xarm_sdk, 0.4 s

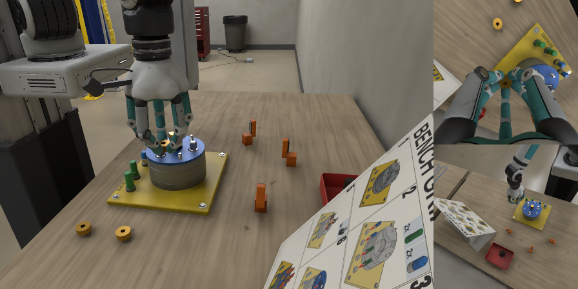R 430 -251 154, -1 -2 -100, 20 98 -2, 19, tips 0 -18 146, 18 -5 147, 10 13 146, -11 14 146, -17 -5 147. Base. Camera 626 -697 392, -19 87 -46, 98 20 -4
arm.set_servo_cartesian([430.3, -250.6, 154.3, -179.1, -0.2, 168.3])
arm.set_gripper_position(104)
arm.move_thumb(0.0, -18.3, 146.3)
arm.move_index(17.5, -5.1, 146.6)
arm.move_middle(10.2, 13.3, 146.0)
arm.move_ring(-10.9, 14.3, 145.9)
arm.move_little(-17.5, -5.3, 146.8)
base.move(0.0, 0.0, 0.0)

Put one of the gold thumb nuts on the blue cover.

arm.set_servo_cartesian([433.0, -147.6, 154.4, -179.1, -0.5, 179.3])
arm.set_gripper_position(25)
arm.move_thumb(0.0, -3.4, 138.2)
arm.move_index(-3.7, 1.2, 133.5)
arm.move_middle(-2.4, -2.6, 134.0)
arm.move_ring(1.1, -1.6, 134.0)
arm.move_little(5.5, -2.0, 133.7)
